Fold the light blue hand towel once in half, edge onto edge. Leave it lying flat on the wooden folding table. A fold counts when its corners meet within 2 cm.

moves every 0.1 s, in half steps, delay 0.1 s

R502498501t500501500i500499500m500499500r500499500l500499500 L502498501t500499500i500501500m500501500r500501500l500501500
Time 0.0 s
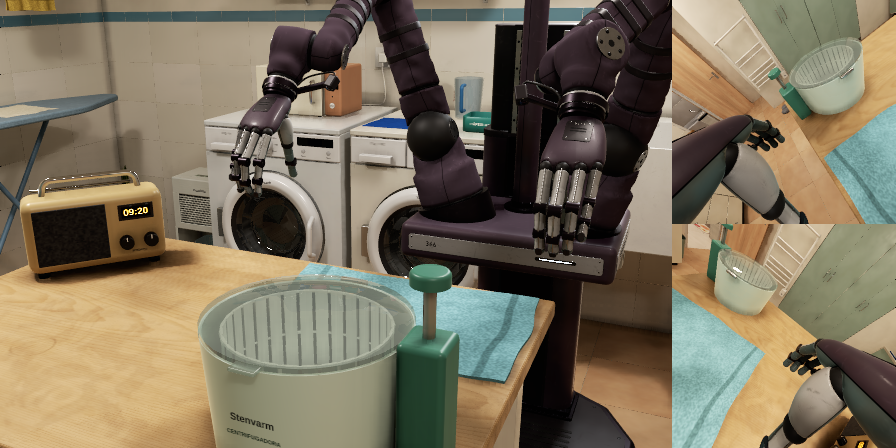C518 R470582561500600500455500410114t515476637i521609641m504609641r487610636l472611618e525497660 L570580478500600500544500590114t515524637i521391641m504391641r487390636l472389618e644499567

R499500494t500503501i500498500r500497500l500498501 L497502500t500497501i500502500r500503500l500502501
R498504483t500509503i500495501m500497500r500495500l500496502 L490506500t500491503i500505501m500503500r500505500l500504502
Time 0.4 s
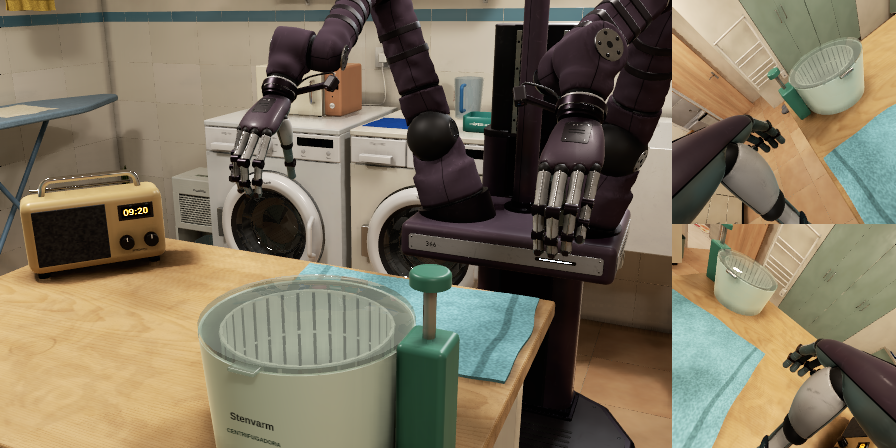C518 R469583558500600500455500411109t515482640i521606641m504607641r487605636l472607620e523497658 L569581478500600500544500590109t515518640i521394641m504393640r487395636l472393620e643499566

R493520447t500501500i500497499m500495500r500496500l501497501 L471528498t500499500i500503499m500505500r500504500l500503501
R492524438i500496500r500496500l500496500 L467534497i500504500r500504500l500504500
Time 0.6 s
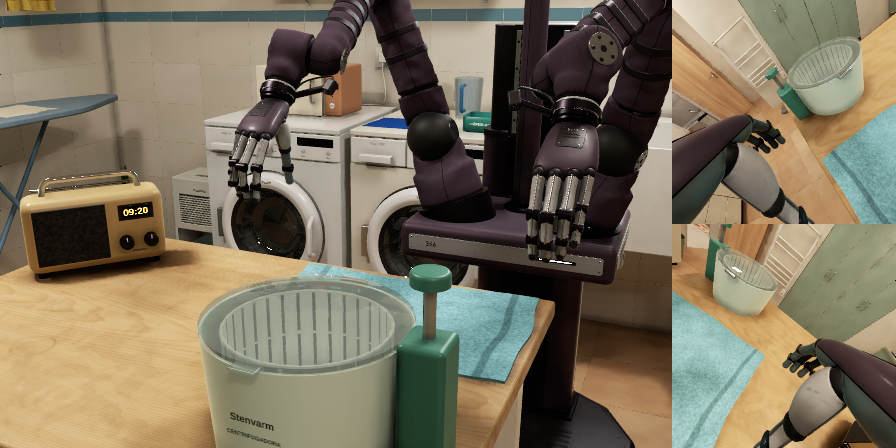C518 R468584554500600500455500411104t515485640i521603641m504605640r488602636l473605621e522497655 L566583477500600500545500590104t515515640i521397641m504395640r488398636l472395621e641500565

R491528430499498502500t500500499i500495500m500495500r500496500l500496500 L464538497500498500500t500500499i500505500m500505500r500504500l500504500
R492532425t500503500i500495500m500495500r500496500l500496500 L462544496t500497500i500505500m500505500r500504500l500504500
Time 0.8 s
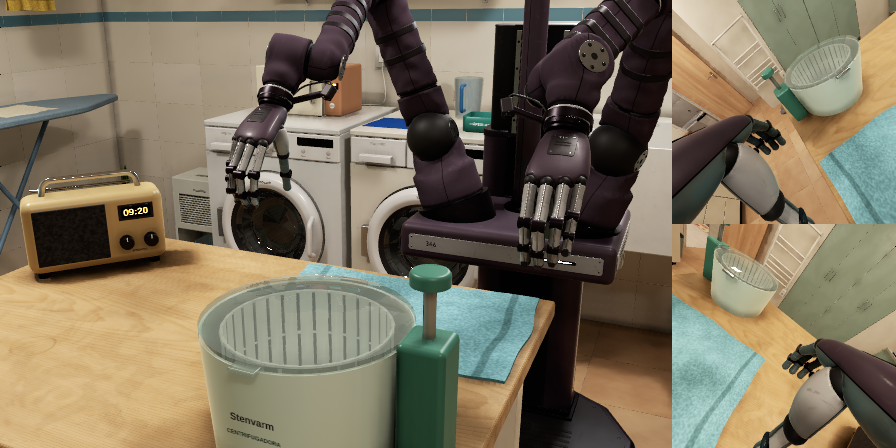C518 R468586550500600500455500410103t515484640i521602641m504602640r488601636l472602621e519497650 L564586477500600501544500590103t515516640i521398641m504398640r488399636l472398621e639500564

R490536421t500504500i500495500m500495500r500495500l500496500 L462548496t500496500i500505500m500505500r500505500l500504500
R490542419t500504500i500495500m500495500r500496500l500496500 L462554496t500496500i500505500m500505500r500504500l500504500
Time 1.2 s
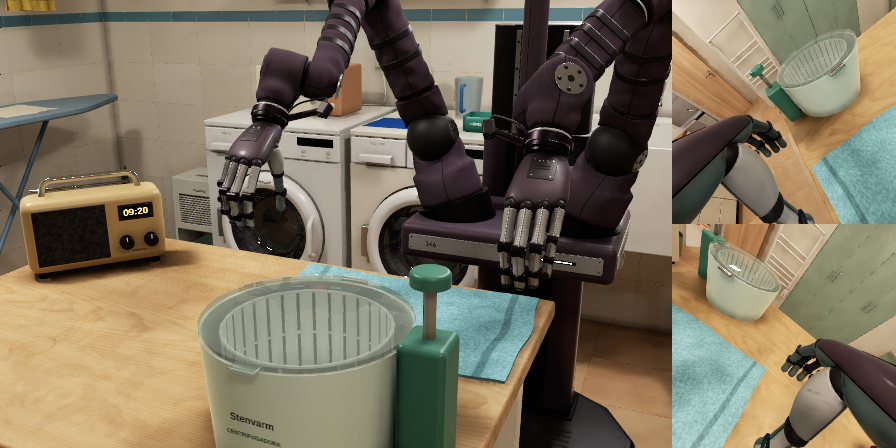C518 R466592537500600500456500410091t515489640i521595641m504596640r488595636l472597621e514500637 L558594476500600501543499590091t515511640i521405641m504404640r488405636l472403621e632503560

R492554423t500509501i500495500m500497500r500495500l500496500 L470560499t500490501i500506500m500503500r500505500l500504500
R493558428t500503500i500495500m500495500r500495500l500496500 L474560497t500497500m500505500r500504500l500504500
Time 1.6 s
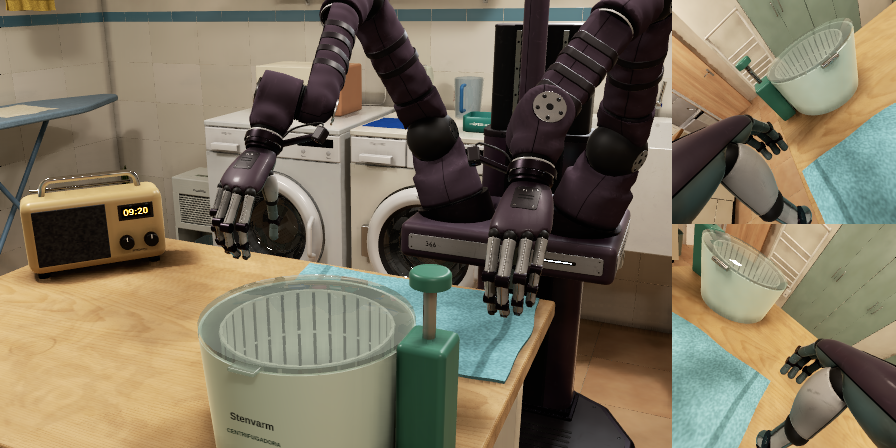C518 R464603524500600501457501410081t515494640i521589641m504591640r488589636l473591621e510505624 L553605476500600500543500590081t515506640i521411641m504409640r488411636l472409621e626505557

R494558452t500503500i500495500m500495500r500496500l500496500 L484554500500498500500t500497500i500505500m500505500r500505500l500504500
R495556461t500505500i500495500m500495500r500496500l500496500 L489548501t500495500i500505500m500505500r500505500l500504500
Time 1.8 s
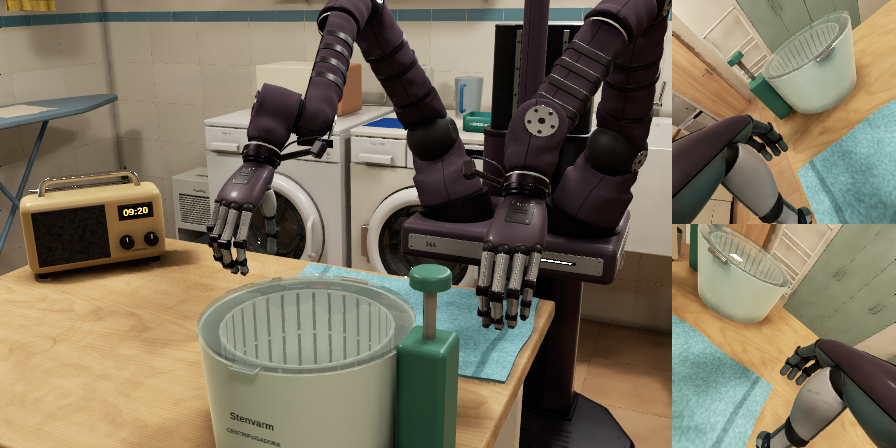C518 R464606521500600501458501409077t515496640i521587641m504588641r488587636l473589621e509507619 L552608476500600500543500590077t515504640i521414641m504412640r488413636l472411621e623506556

R497550468t500505500i500495500m500495500r500495500l500496500 L492542501t500495500i500505500m500505500r500505500l500504500
R497544475m500495500l500497500 L494534501m500505500l500503500
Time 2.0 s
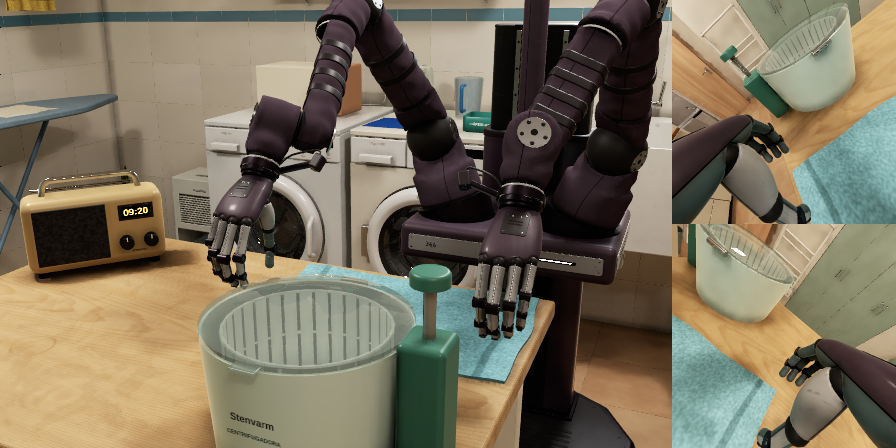C518 R463611518500600501458501409071t515499640i521584641m504585641r488584636l473587621e509509615 L551612476500600500542500591070t516501640i521417641m504415640r488416636l472413621e620507556

R499530482i500499500m500499500 L496524502i500501500m500501500
R499518492t500508500i500495499m500498499 L499514502t500492500i500505499m500502499
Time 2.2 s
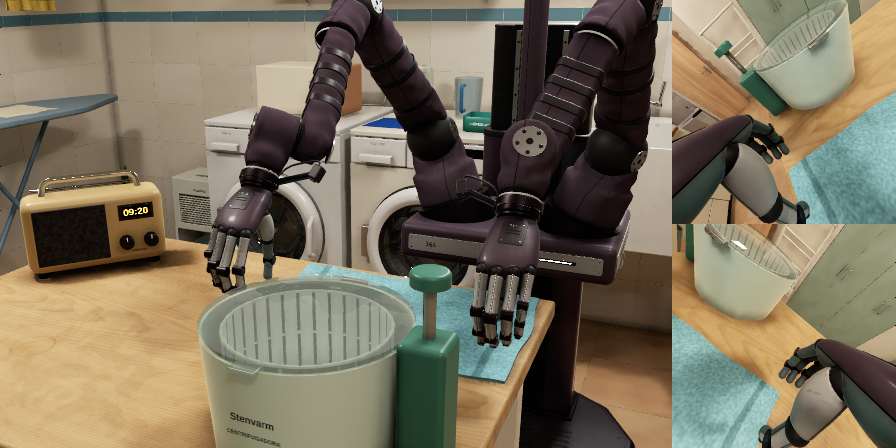C518 R463614516500600500458500409067t515501640i521582641m504583641r488582636l473585621e509511612 L550614476500600500542500591067t516499640i521418641m504417640r488418636l472415621e618508556

Rt499500500i500499500m500499500 Lt499500500i500501500m500501500
Rt500506500i500496500m500497500 Lt500495500i500503500m500503500
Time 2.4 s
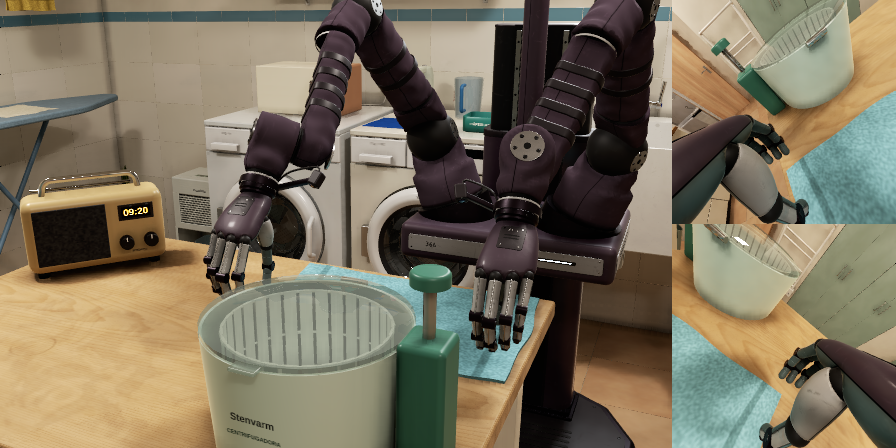C518 R463615516500600500458500409061t515505640i521579640m504582640r488582636l473585621e509511611 L550615476500600500542500591061t515495640i521421640m504418640r488418636l472415621e617508555

Rt500498500i500502501m500499501 Lt500502500i500498501m500501501
Lt500501500i500498500
Lm500499500
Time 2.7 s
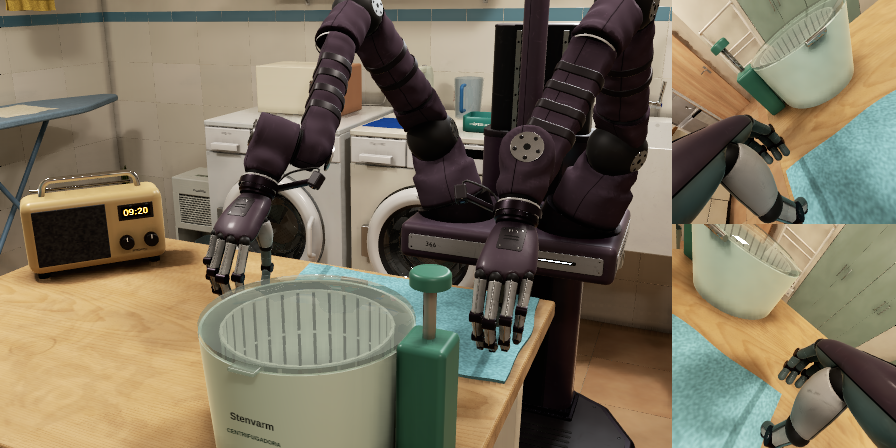C518 R463615516500600500458500409061t515505640i521580641m504581641r488582636l473585621e509511611 L550615476500600500542500591061t515496640i521420641m504419641r488418636l472415621e617508555

hold
hold
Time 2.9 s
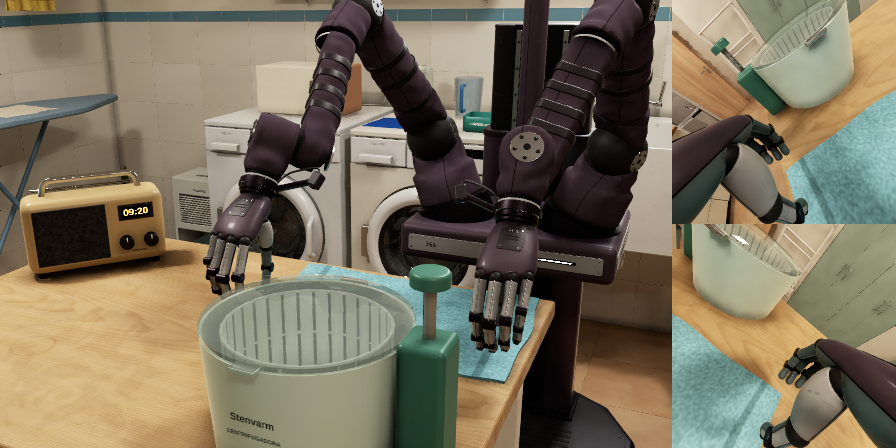C518 R463615516500600500458500409063t515503640i521581641m504581641r488582636l473585621e509511611 L550615476500600500542500591064t515497640i521419640m504418640r488418636l472415621e617508555

R504496501 L502496501
hold
hold
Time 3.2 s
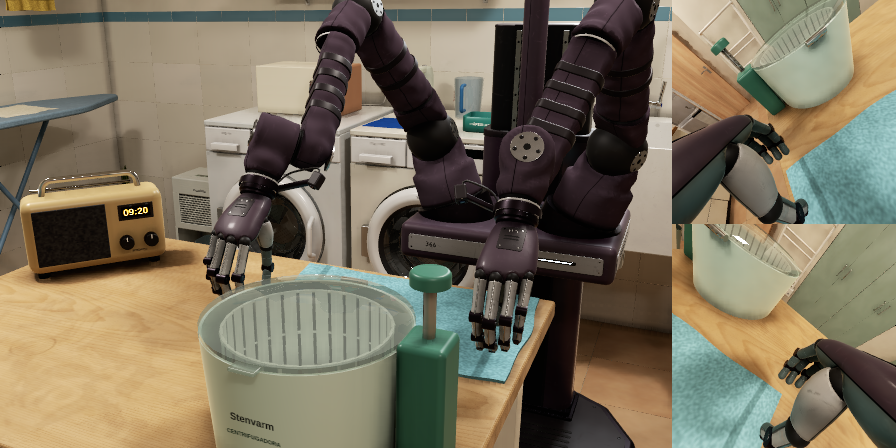C518 R463615516500600500458500409063t515503640i521581641m504581641r488582636l473585621e509511611 L550615475500600500542500591064t515497640i521418640m504418640r488418636l472415621e618508555

hold
Rt500501500i500498500m500498500r500499500 L502500501t500498500i500501500m500501500r500501500l500501500
R502508501t500503500i500498499m500499499r500497500l500497500 L503510500t500497500r500503500l500503500
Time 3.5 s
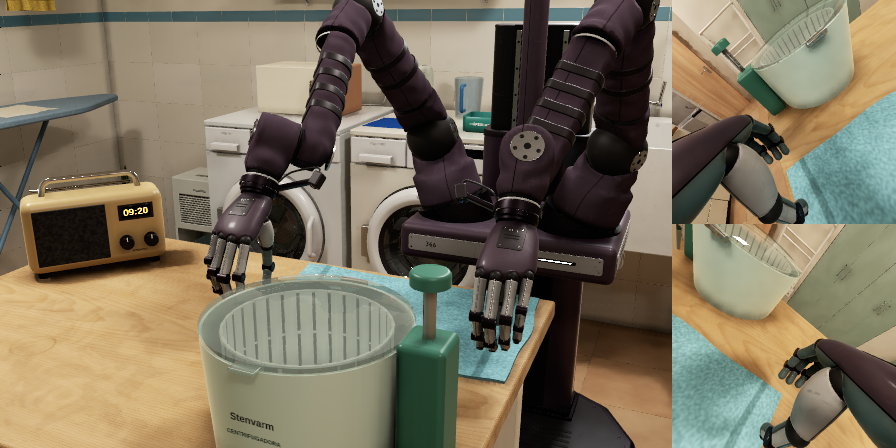C518 R463615516500600500458500409063t515503640i521581641m504581641r488582636l473585621e509511611 L550615475500600500542500591064t515497640i521419640m504418640r488418636l472415621e618508555

R502522501t500508500i500496499m500498499r500495500l500494500 L503522500t500493500i500504500m500502500r500505500l500506500
R503538500t500501500i500499500 L501538498t500496500i500505500m500505500e480514490
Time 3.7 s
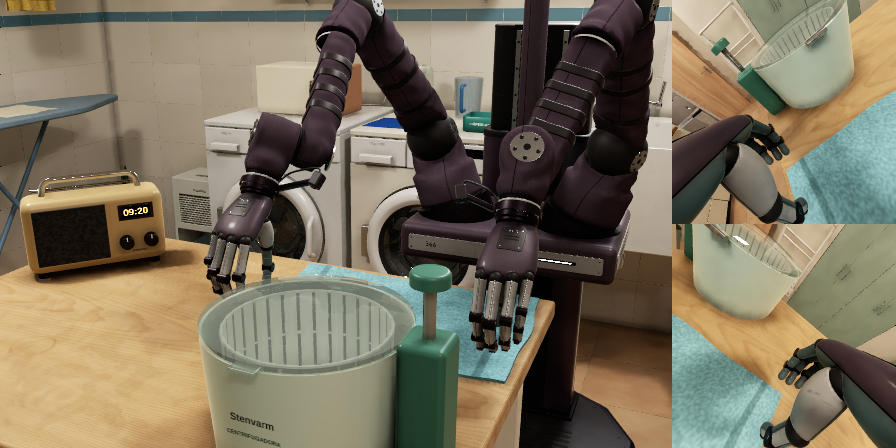C518 R463617516500600500458500409056t515508640i521578640m504580640r488578636l473581621e510511610 L550617475500600500542500591057t515493640i521421640m504420641r488422636l472419621e617509555

R501546498t500504500i500498500m500498500r500495500l500495500 L500546500t499500500i500501500m500501500r500504500l500504500e480518484
R500546500t500501500i500496501m500496501r500496500l500496500 L500548500t500497500i500502500m500502500r500503500l500503500e482520481
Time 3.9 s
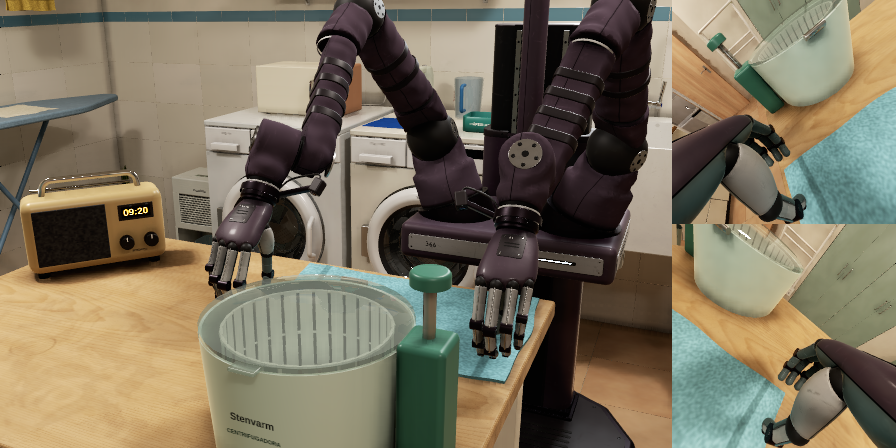C518 R463621515500600500458500409055t515508640i521578640m504578640r488576636l473578621e510512607 L550621475500600500542500591056t515493640i521422641m504422641r488424636l472422621e615510554

R500542500i500495500m500496501r500495500l500495500 L502544501t500499500i500505500m500505500r500505500l500505500e489520479
R500530503t500502500i500495500m500495500 L503532502t500498500i500505500m500505500r500504500e494516482
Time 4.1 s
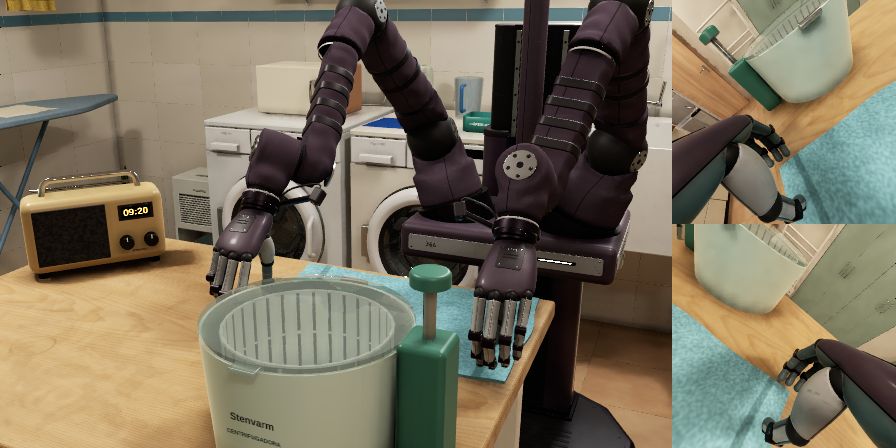C518 R463623515500600500458500409051t515509640i521575641m504576641r488574636l473576621e511513605 L550623475500600500542500591052t515491640i521424641m504423641r488426636l472423621e614511553

R502518501t500502500i500494500m500495500r500495500l500495500 L503520502t500498500i500505500m500505500r500505500l500505500
R502508504t500502500i500495500m500495500 L505508504t500497500i500505500m500505500r500504500
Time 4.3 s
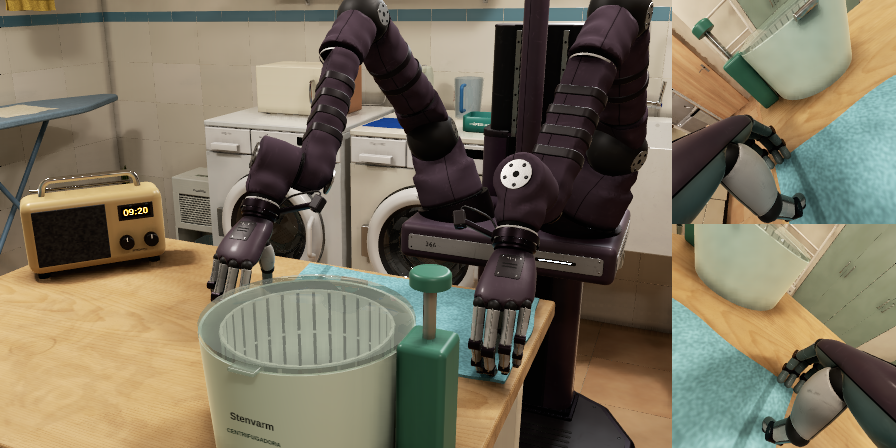C518 R463625515500600500458500409047t515510640i521572641m504573641r488571636l473573621e512514603 L550625475500600500542500591048t515490640i521428640m504427640r488429636l472426621e614512552

R505502507t500508500i500495500m500495500r500495500l500495500 L504504508t500492500i500505500m500505500r500505500l500505500
R505502509t500503500i500496500m500495500 L505500509t500497500i500505500m500505500
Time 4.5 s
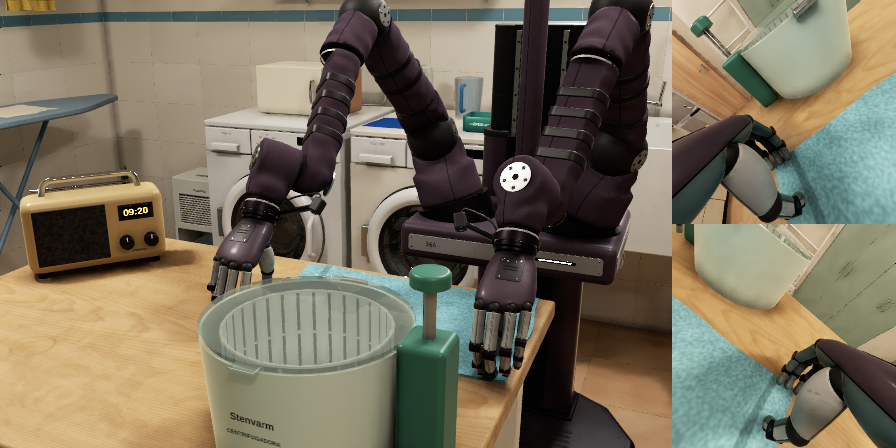C518 R463626516500600500458500409042t515512640i521568641m504570641r488568636l473571621e512514603 L551626475500600500542500591042t515487640i521431641m504430640r488432636l472429621e614512551

R505500509t500504500i500495500m500495500r500495500l500495500 L505500509t500496500i500505500m500505500r500505500l500505500
R505500509t499504500i500495500m500495500 L504500508t500496500i500505500m500505500
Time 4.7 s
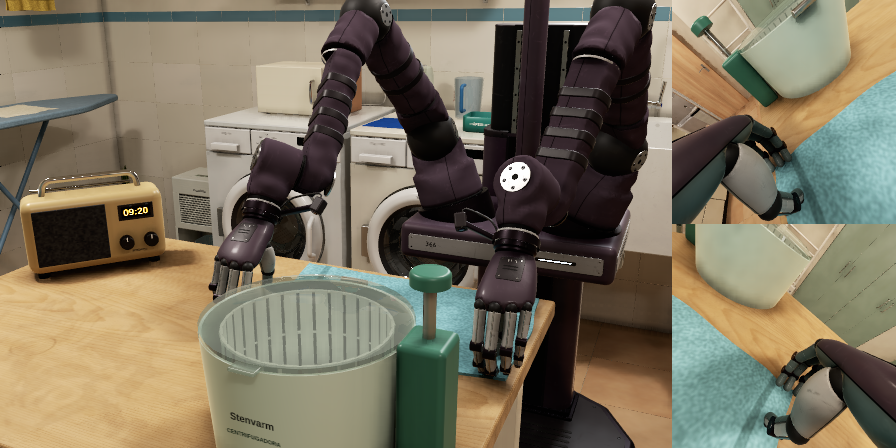C518 R464626516500600500458500409035t515516640i521565641m504566641r488565636l473567621e513514603 L551626476500600500542500591035t515484640i521434641m504434640r488435636l472432621e615512551

R505500509t499505500i500494500m500495500r500495500l500495500 L504500508t500495500i500505500m500505500r500505500l500505500
R504500508t500505500m500495500 L504500508t500495500i500505500m500505500
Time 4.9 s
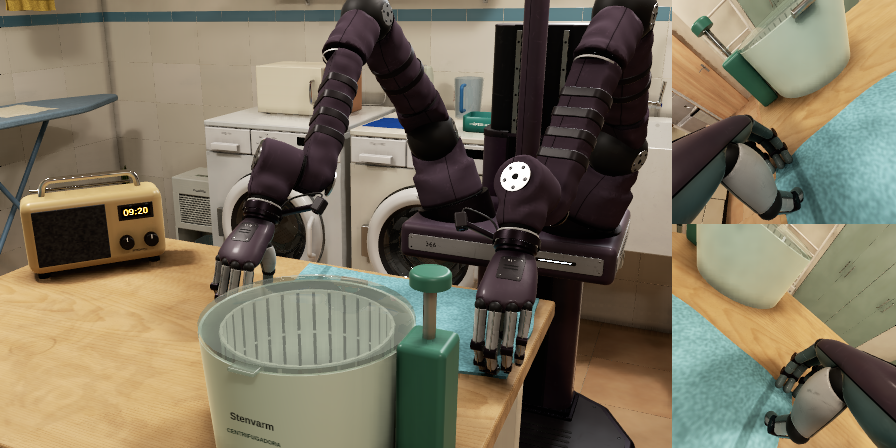C518 R464626517500600500458500409030t515518640i521562641m504564641r488563636l473565621e514513603 L551626476500600500542500591031t515482640i521437641m504436640r488437636l472434621e616512551

R504500508t500505500i500495500m500495500r500495500l500495500 L504500508t500495500i500505500m500505500r500505500l500505500
R504500508t500505500m500495500 L505500507t500495500i500505500m500505500
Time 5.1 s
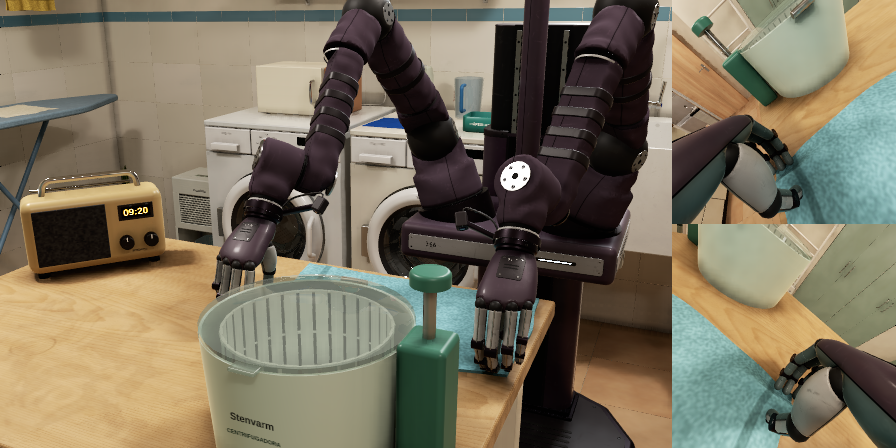C518 R464626517500600500458500409025t515520640i521560641m504561641r488560636l473563621e514513603 L551626477500600500542500591025t515480640i521440641m504439640r488439636l472437621e616512551

R504500508t500505500i500495500m500495500r500495500l500495500 L504500508t500495500i500505500m500505500r500505500l500505500
R504500508t500506500m500496500 L505500509t500494500i500504500m500504500
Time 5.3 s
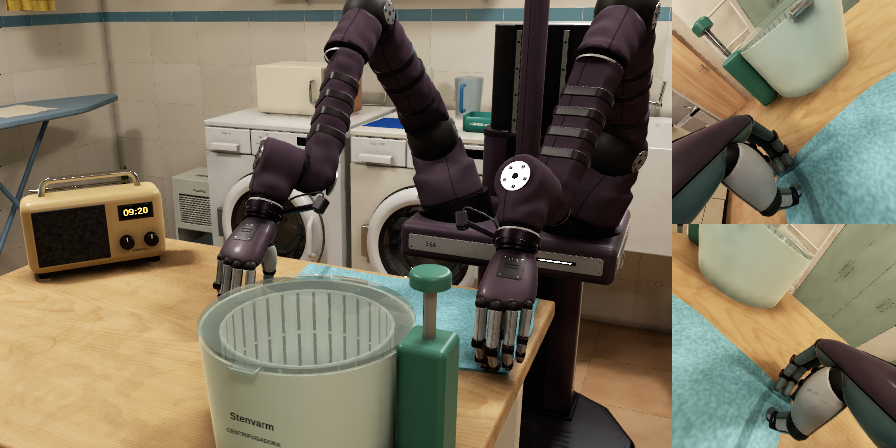C518 R465626518500600500458500409020t515523640i521557641m504557641r488558636l473560621e514513603 L551626477500600500542500591020t515477640i521443641m504443640r488442636l472440621e617512551

R504500508t500506500i500495500m500495500r500495500l500495500 Lt500494500i500505500m500505500r500505500l500505500
R504500508t500506500 L505500509t500494500
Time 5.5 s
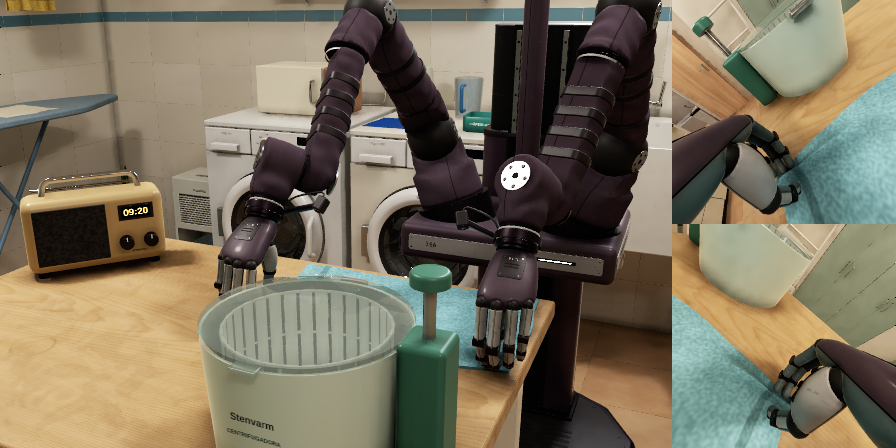C518 R465626518500600500458500409012t515527640i521554641m504554641r488554636l473556621e515512603 L552626478500600500542500591012t515473640i521446641m504446641r488446636l472443621e617511551

R504500508t500506500i500494500m500495500r500495500l500495500 Lt500494499i500505500m500505500r500505500l500506500
R504500508t500506500i500494500m500495500r500495500l500494500 L505500507t500494499i500505500m500505500r500505500l500506500
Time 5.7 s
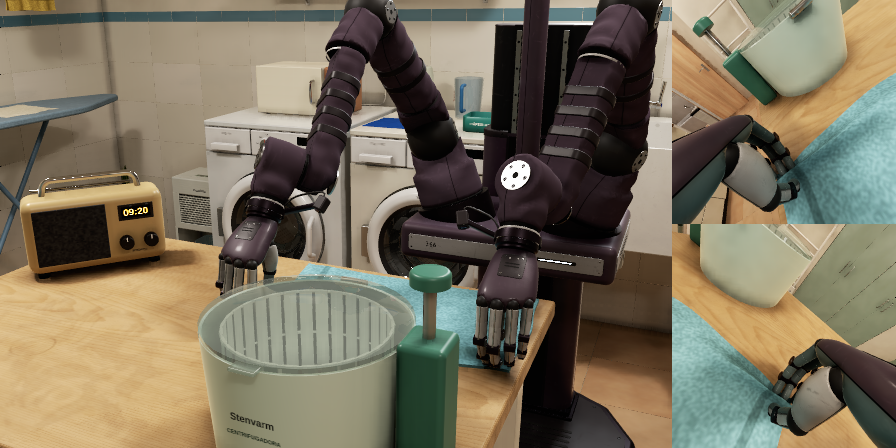C518 R465626519500600500458500409008t515529640i521552641m504552641r488551636l473554621e515512603 L552626479500600500542500591007t515470640i521448641m504448641r488448636l472446621e618511551

Rt500507499i500494499m500495499r500495500 L503500505t500494500i500506500m500505500r500505500l500506500
Rt500508499i500493499m500494499r500495500l500494500 Lt500495500i500506500m500505500r500505500l500506500
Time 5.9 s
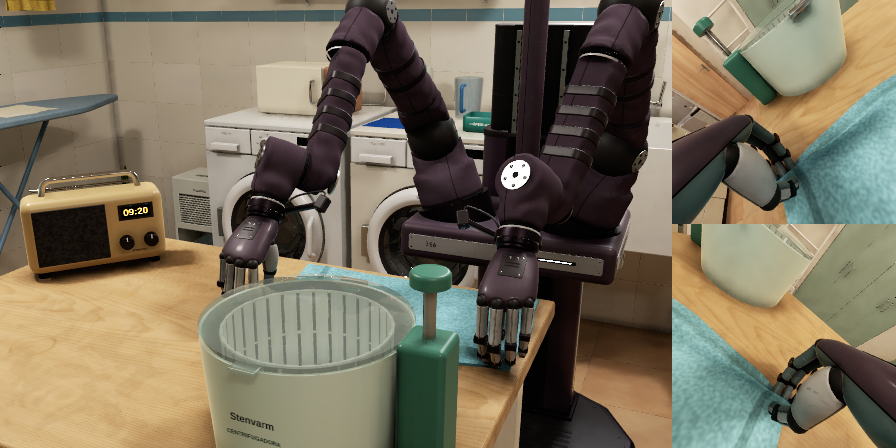C518 R465626519500600500458500409004t515530641i521550642m504549641r488548636l473550621e515512603 L552626479500600500542500591004t515469640i521450642m504450641r488452636l472450621e618511551

R502498504t500503499i500493499m500494500r500495500l500494500 L502496504t500494499i500507499m500506499r500505500l500506500
R502488507t500503499i500498499r500495500 L503490505t500497499i500502499m500507499r500505500
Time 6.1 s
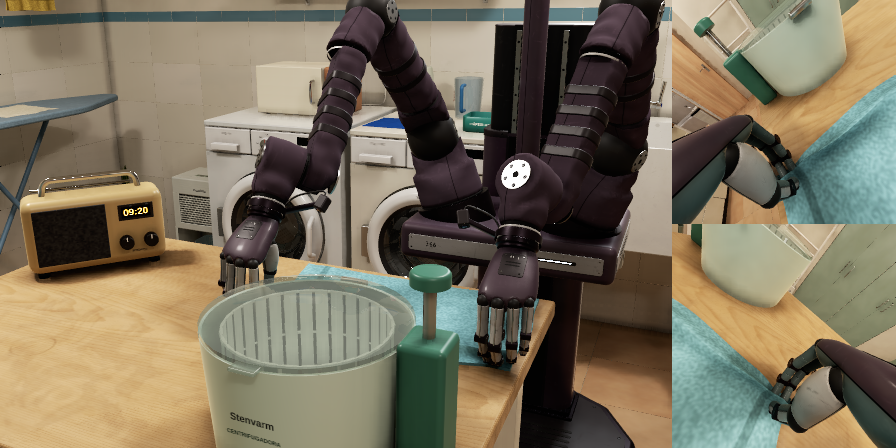C518 R465626519500600500458500409004t515530641i522549642m504548642r488546636l473547621e515512603 L552626479500600500542500591004t515470641i522451642m504451642r488454636l472453621e618511552

R504478508m500494499 L504480508m500507499r500504500
R506464512t500512497i499495498m500498498 L506466512t500490498i499506498m500502498
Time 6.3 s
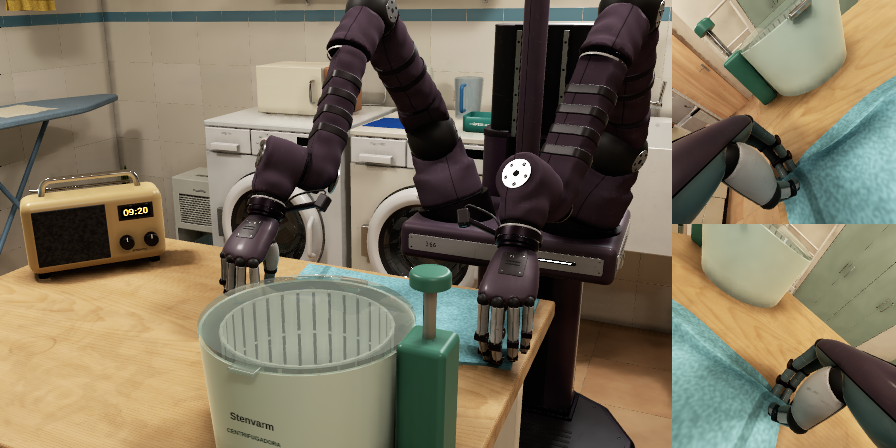C518 R465624520500600500458500409004t515529641i522549641m504546642r488543636l473545621e515511604 L552624480500600500542500591004t515471641i522451642m504454642r488457636l472455621e618510552

R507456513t501516496i499491497m500498497 L506456515t501485496i499509497m500502497
R507464513t501520495i498489496m500497497 L507464513t501481494i498511495m500503496
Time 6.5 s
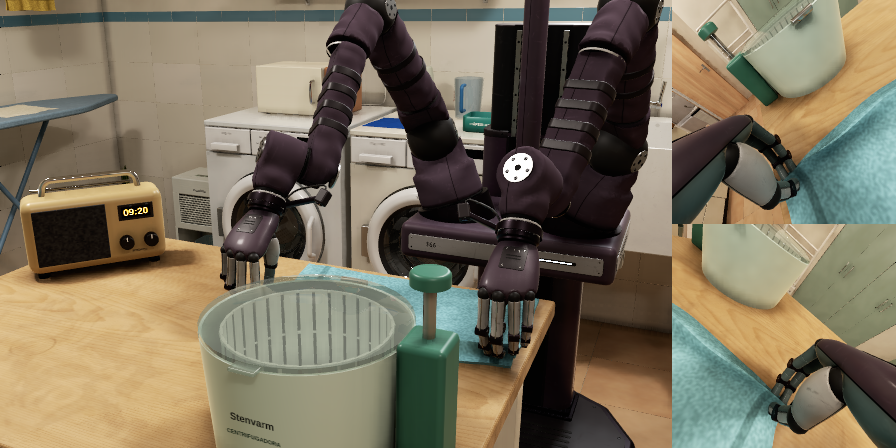C518 R466621521500600500458500409002t515530641i522548642m504548641r488543636l473545621e515510607 L553621481500600500542500591003t515470641i522453642m504451642r488458636l472455621e619508555

Li498510495
Lm500506497
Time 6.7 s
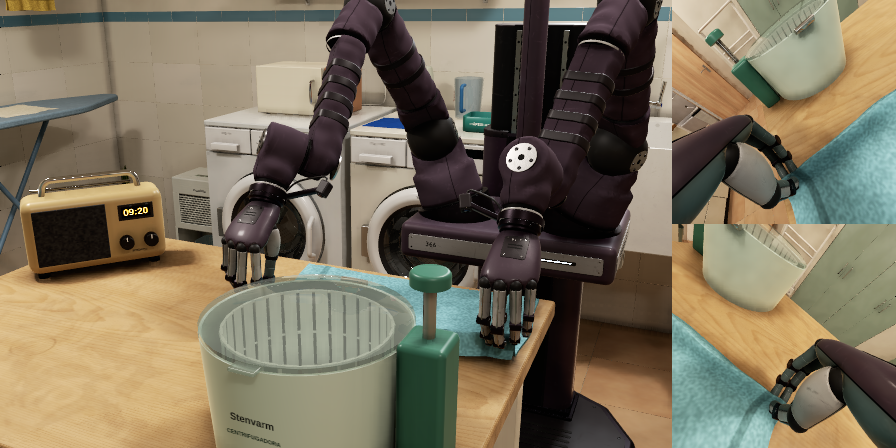C518 R466619521500600500458500409002t515531641i521548642m504548642r488543636l473545621e515509609 L553619481500600500542500591002t515469640i521452641m504451641r488458636l472455621e619507557

R502496501 L502496501
hold
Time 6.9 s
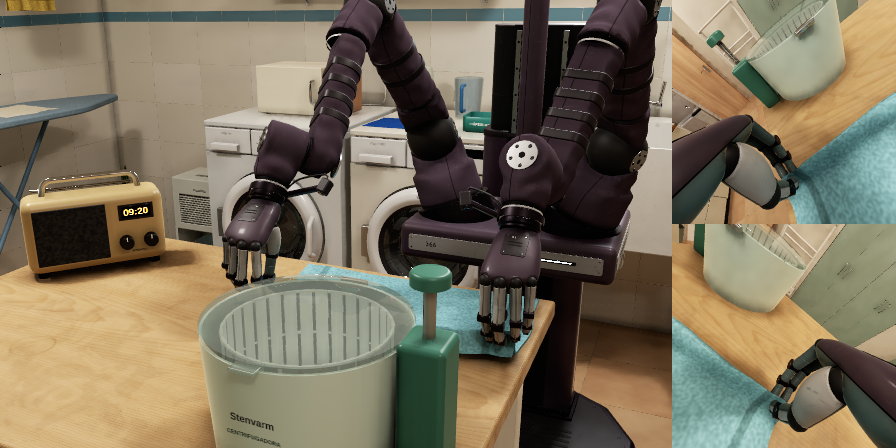C518 R466619521500600500458500409002t515532641i521548642m504548642r488543636l473545621e515508610 L553619481500600500542500591002t515469640i521452641m504451641r488458636l472455621e619507557

Ri499489495
hold
hold
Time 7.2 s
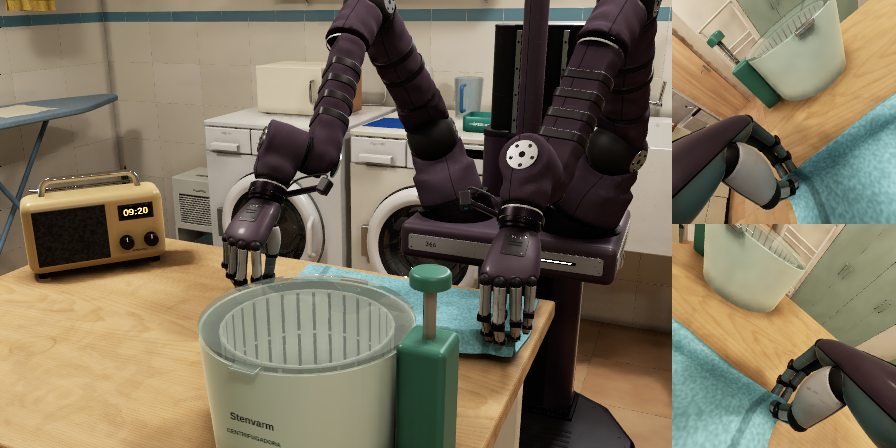C518 R466619521500600500458500409001t515532641i522548642m504548642r488543636l473545621e515508610 L553619481500600500542500591002t515469640i521452641m504451641r488458636l472455621e619507557

Rm501494497
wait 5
R502496501 L503496502
R503488505 L503488505e497494510
R506476512 L507476511e501488518
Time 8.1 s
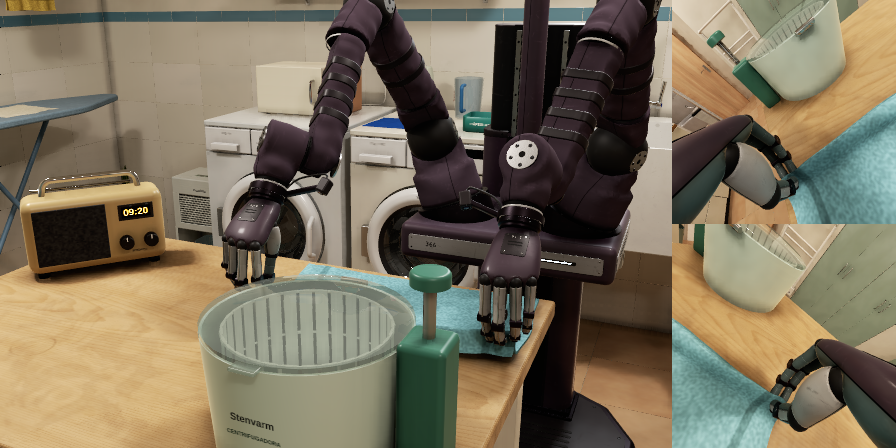C518 R466619521500600500458500409001t515532641i522548642m504548642r488543636l473545621e515508610 L553619481500600500542500591002t515469640i521452641m504451641r488458636l472455621e619507557

R512462524 L511462521
R514450537 L516450535
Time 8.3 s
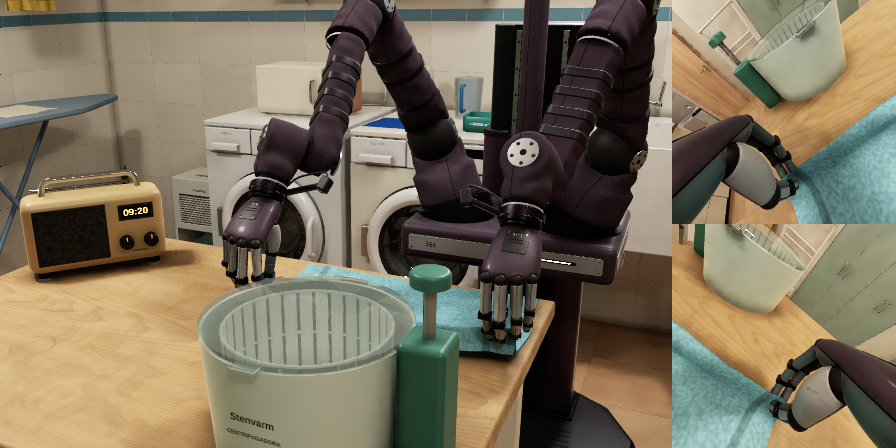C518 R466616523500600500458500409001t515532641i522548642m504548642r488543636l473545621e515507613 L554616482500600500542500591002t515469640i521452641m504451641r488458636l472455621e620505559

R523444551 L525446553
R528444568 L532446566
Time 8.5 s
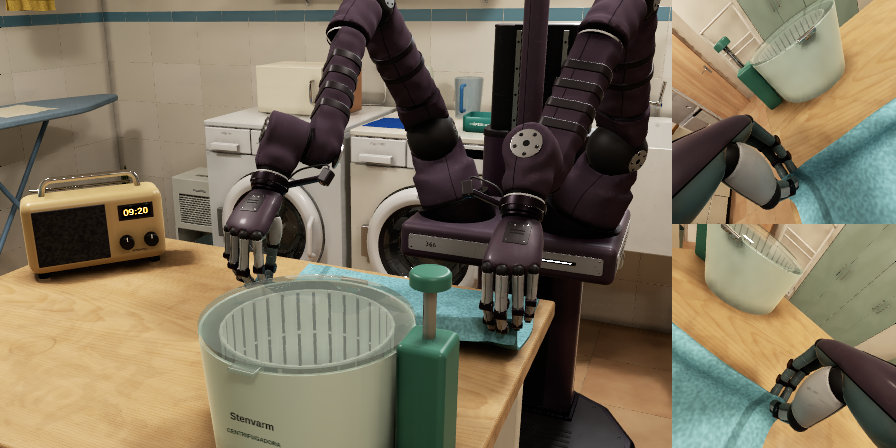C518 R468612526500600500458500409001t515532641i522548642m504548642r488543636l473545621e515504618 L555612485500600500542500591002t515469640i521452641m504451641r488458636l472455621e623503562

R537458585 L542458583
R539472596 L546474594
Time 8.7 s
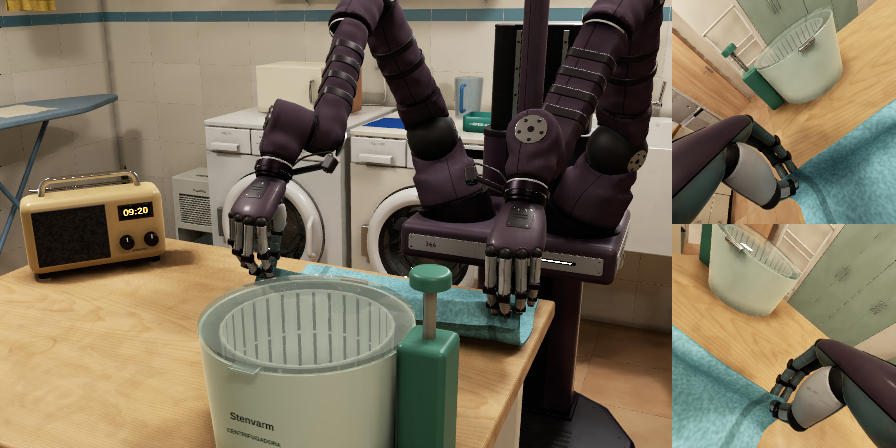C518 R470608532499600500458500409001t515532641i522548642m504548642r488543636l473545621e517501624 L558608491500600500542500591002t515469640i521452641m504451641r488458636l472455621e628500566

R536492587e523474571 L540492585
R529508571e524482547 L535508568
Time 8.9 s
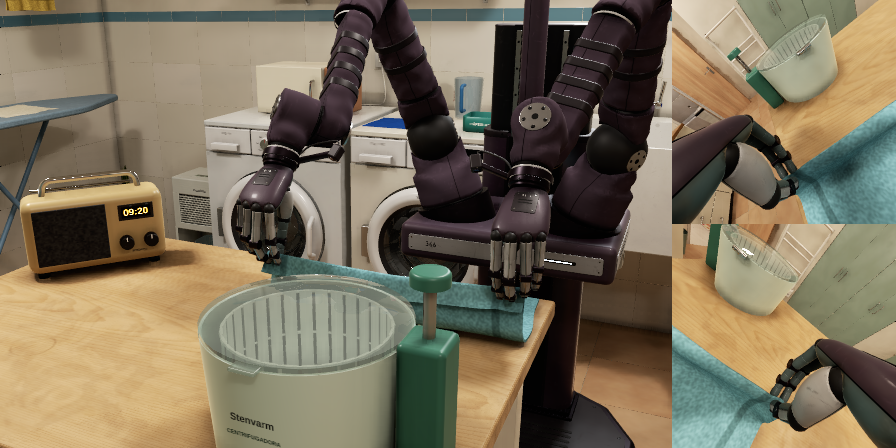C518 R473607539499600500458499409001t515533641i522548642m504548642r488543636l473545621e520499631 L561607499500600500542500591002t515469640i521452641m504451641r488458636l472455621e634498570

R525520555e533486516 L527516554
R523524548e547486491 L524520547
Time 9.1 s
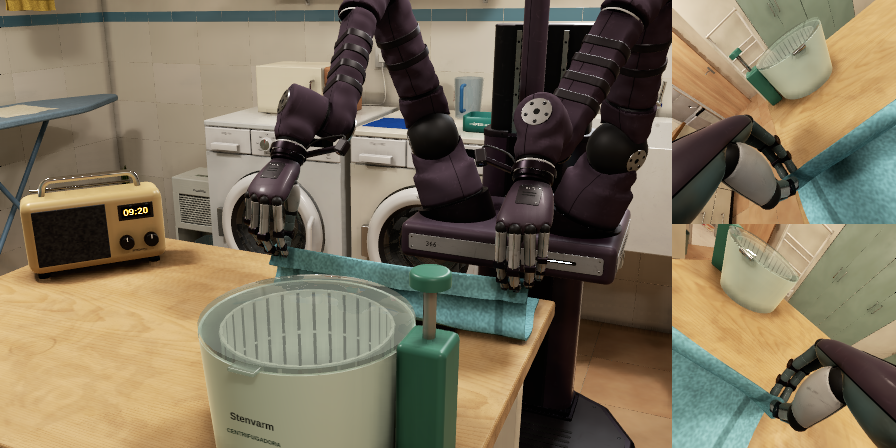C518 R475608544499600500458500409001t515533641i522548642m504548642r488543636l473545621e522497633 L563608503500600500542500591002t515469640i521452641m504451641r488458636l472455621e637497571

R523528551e561484474 L524526547
R526538558e574486454 L528538555
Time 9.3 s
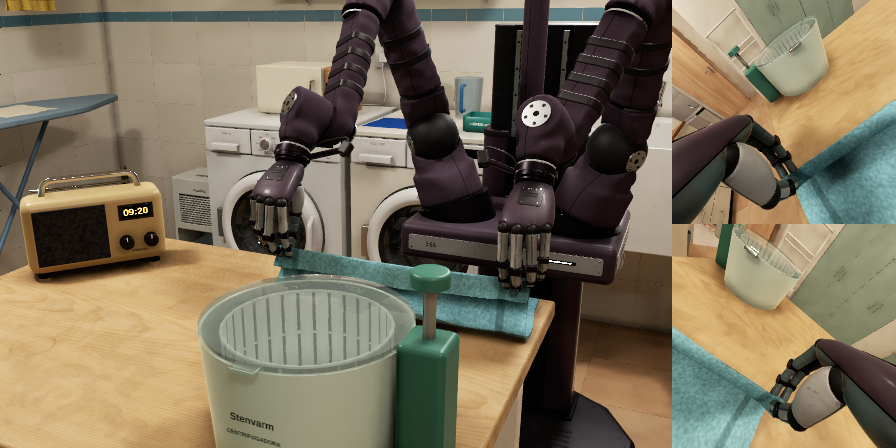C518 R477610547500600500458500409001t515533641i522548642m504548642r488543636l473545621e526496632 L565610507500600500542500591002t515469640i521452641m504451641r488458636l472455621e639497572

R526548564500500500500e580492440 L530552559500500500500
R523554561 L530558559
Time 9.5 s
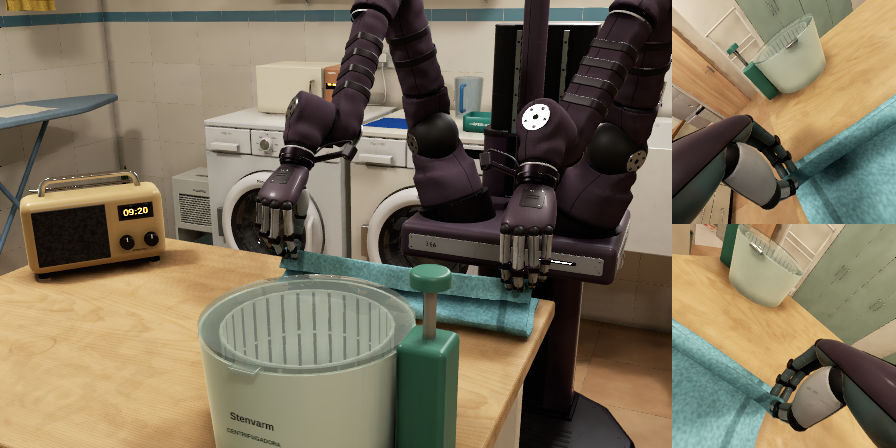C518 R478613551500600500458500409001t515533641i522548642m504548642r488543636l473545621e532495627 L567612510500600500542500591002t515469640i521452641m504451641r488458636l472455621e640497572

R518550555 L526556551
R514544541 L520548539
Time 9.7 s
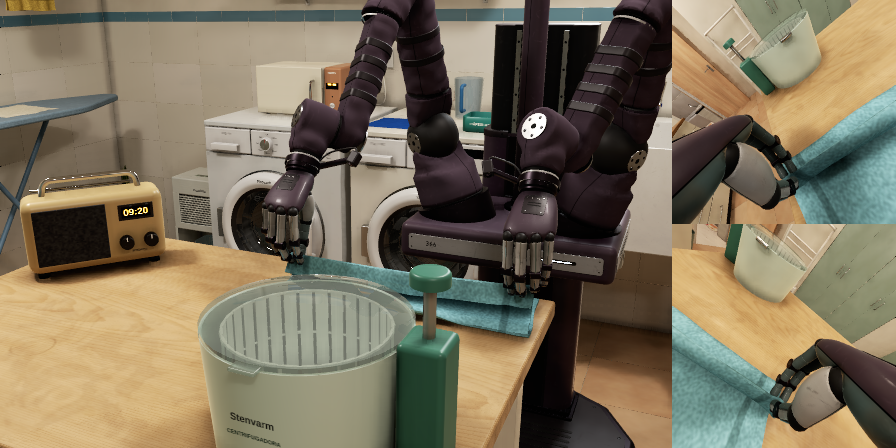C518 R480617555500600500458500409001t515533641i522548642m504548642r488542636l473545621e538496622 L569617514500600500542500591002t515469640i521452641m504451641r488458636l472455621e641497571

R509534530 L515536527
hold
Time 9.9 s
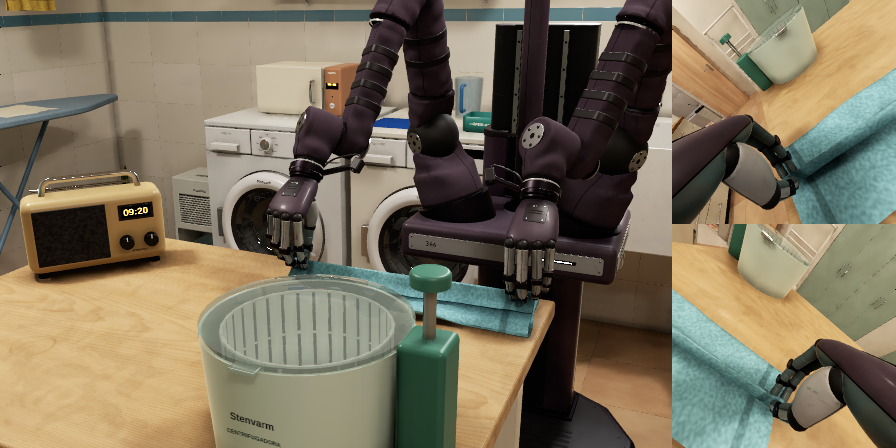C518 R481620558500600500458500409001t515533641i522548642m504548642r488543636l473545621e540497618 L570621517500600500542500591002t515469640i521452641m504451641r488458636l472455621e641498569

L505510507
R501504506
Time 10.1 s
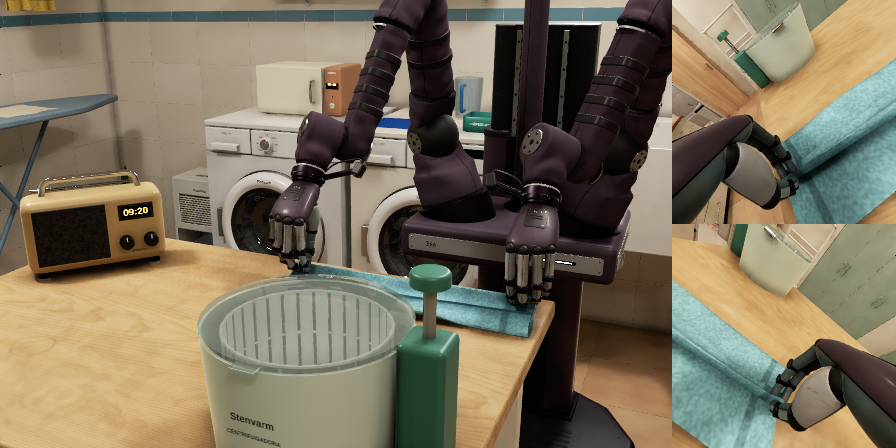C518 R482622560500600500458500409001t515533641i522548642m504548641r488543636l473545621e541497617 L571622519500600500542500591002t515469640i521453641m504451641r488458636l472455621e641498569

hold
hold
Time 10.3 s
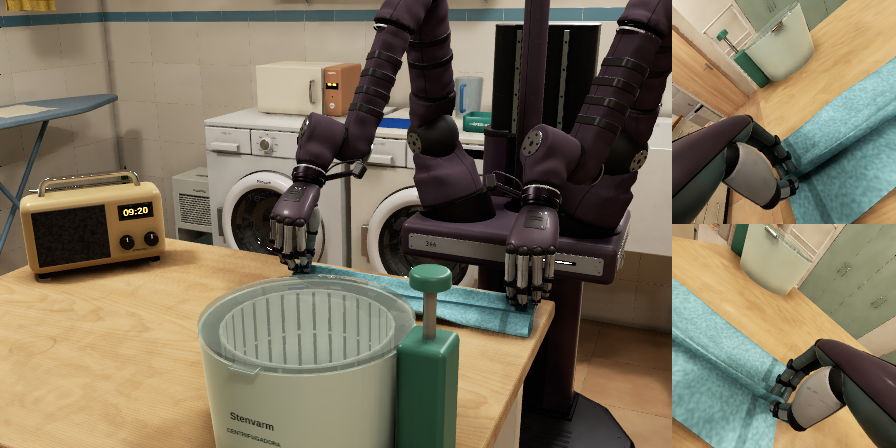C518 R482622560500600500458500409001t515533641i522548642m504548641r488543636l473545621e541497617 L571622519500600500542500591002t515469640i521453641m504451641r488458636l472455621e641498569

Rm500494497
R499500504 L503500502
R501500508 L504502508e490496510
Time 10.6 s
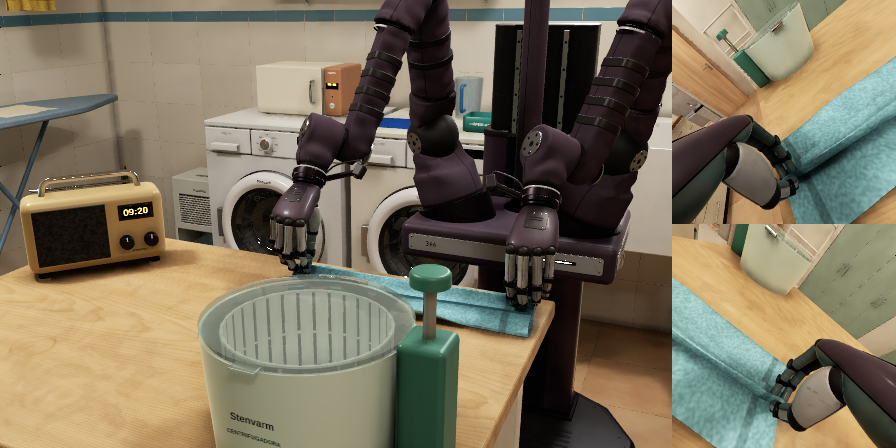C518 R482622560500600500458500409001t515532641i522548642m504548641r488543636l473545621e541497617 L571622519500600500542500591002t515469640i521453641m504451641r488458636l472455621e641498569

R501500511l500501500 L504502511t501483495i499509496r500499500l500499500e486494515
Rt501510497i499494497m500498498r500504500l500504500 L503500510t501488497i500504497m501503498r500496500l500496500
